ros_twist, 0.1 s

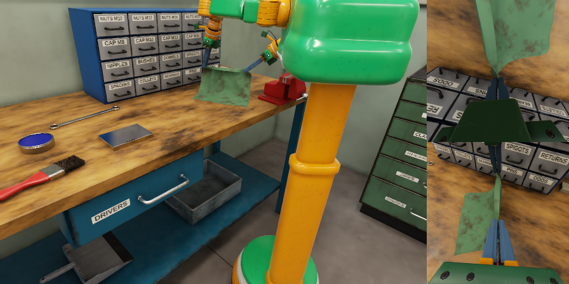R 380 185 1009, 32 68 -66, 91 -42 0, 3. L 453 376 1008, 23 20 -95, -90 41 -13, 2. Camera -830 361 1293, 88 -3 -48, -1 -100 4

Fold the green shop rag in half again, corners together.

right_twist: {linear: {x: 0.039, y: -0.021, z: -0.097}, angular: {x: -0.04, y: -0.01, z: -0.14}}
right_gripper: {position: 0.004}
left_twist: {linear: {x: 0.027, y: -0.016, z: -0.104}, angular: {x: -0.05, y: -0.14, z: 0.03}}
left_gripper: {position: 0.002}
